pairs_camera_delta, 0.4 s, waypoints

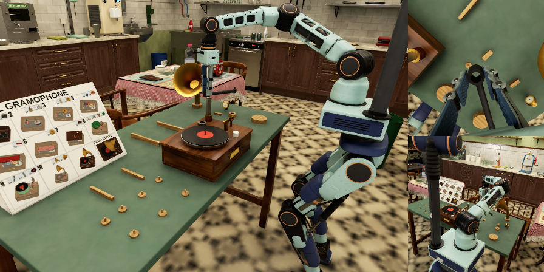R 13 -213 1269, -3 90 43, -48 -39 79, 31. Base. Camera 530, 3 -91 -42

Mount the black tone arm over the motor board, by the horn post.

position x=+13 y=-9 z=-49 rotation rx=-0.9 ry=+23.6 rz=+10.9 grip=-10 | base forward=+0 left=+0 turn_left=+0.0
